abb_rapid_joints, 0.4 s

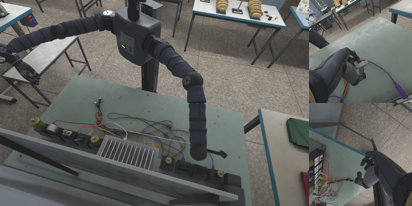R joints 86 29 -80 28 -67 99 -102, 656 -242 154, -24 91 -34, 9 -33 -94, 10, tips 18 29 107, 18 65 108, 6 43 74, -10 41 66, -22 40 59. L joints -65 113 11 46 -60 95 -7, 277 738 52, -11 23 -97, 90 43 0, 5, tips 19 -32 107, 19 -60 108, 6 -45 63, -10 -43 56, -22 -42 51. Torso joints 652. Base. Camera 684 677 862, -46 -34 -82, -65 76 5
T_ROB_R: MoveAbsJ [86.2,28.6,-79.8,28.4,-66.6,99.0,-102.4], vmax, fine, tool0;
T_ROB_R: g_MoveTo 10.5;
T_ROB_R: Set_thumb [17.7,28.6,106.6];
T_ROB_R: Set_index [17.9,65.0,107.9];
T_ROB_R: Set_middle [6.0,43.2,74.2];
T_ROB_R: Set_ring [-10.1,40.5,65.8];
T_ROB_R: Set_little [-21.7,39.6,59.4];
T_ROB_L: MoveAbsJ [-65.0,113.0,10.5,45.8,-60.1,95.0,-6.9], vmax, fine, tool0;
T_ROB_L: g_MoveTo 5.0;
T_ROB_L: Set_thumb [19.2,-32.5,106.5];
T_ROB_L: Set_index [18.9,-59.7,108.2];
T_ROB_L: Set_middle [6.5,-45.2,62.7];
T_ROB_L: Set_ring [-10.1,-43.0,55.8];
T_ROB_L: Set_little [-21.8,-41.8,51.2];
Set_torso [651.9];
Set_base [0.0,0.0,0.0];

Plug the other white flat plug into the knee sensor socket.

T_ROB_R: MoveAbsJ [86.2,28.7,-79.8,28.5,-66.6,98.9,-102.3], vmax, fine, tool0;
T_ROB_R: Set_thumb [17.4,28.3,106.1];
T_ROB_R: Set_index [17.9,65.6,107.9];
T_ROB_R: Set_middle [5.9,43.5,73.9];
T_ROB_R: Set_ring [-10.0,40.5,65.9];
T_ROB_R: Set_little [-21.6,39.6,59.5];
T_ROB_L: MoveAbsJ [-67.2,117.5,-0.8,42.6,-48.1,91.1,-12.3], vmax, fine, tool0;
T_ROB_L: g_MoveTo 0.0;
T_ROB_L: Set_thumb [21.5,-50.7,96.4];
T_ROB_L: Set_index [22.0,-41.2,95.3];
T_ROB_L: Set_middle [6.5,-45.2,62.6];
T_ROB_L: Set_ring [-10.2,-43.3,55.5];
T_ROB_L: Set_little [-21.2,-40.9,52.0];
Set_torso [652.7];
